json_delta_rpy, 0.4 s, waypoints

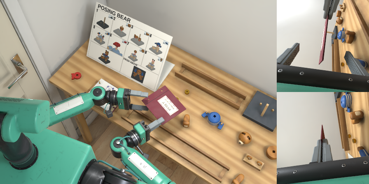R 499 -235 148, 83 -55 -1, -1 0 -100, 2. L 562 -141 149, 23 -97 0, 1 0 -100, 110. Base. Camera -145 -461 1522, 46 23 -86, 38 -92 -4

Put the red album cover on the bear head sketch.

{"right": {"position": {"x": -0.1, "y": 0.5, "z": 0.3}, "rotation": {"roll": 0.0, "pitch": -0.2, "yaw": 0.0}, "grip": 0.00}, "left": {"position": {"x": 22.7, "y": 45.5, "z": 12.7}, "rotation": {"roll": 5.3, "pitch": -11.0, "yaw": -1.2}}, "base": {"forward": 0.0, "left": 0.1, "turn_left": 0.0}}
